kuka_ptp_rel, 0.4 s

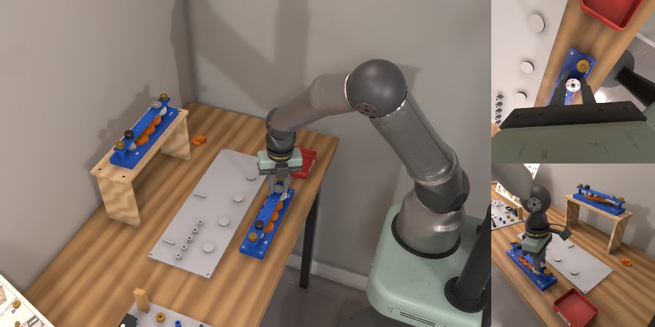R joints -49 32 -59 128 42 42 20, 431 -4 61, 1 0 -100, -86 -50 -1, 27. Torso joints 494. Camera 122 903 1025, 30 -67 -67, -92 -39 -2

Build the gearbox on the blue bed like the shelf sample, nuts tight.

PTP_REL {A1 -0.59, A2 -0.25, A3 -0.62, A4 -0.32, A5 -0.81, A6 0.55, A7 0.83}
GRIP(39.8)
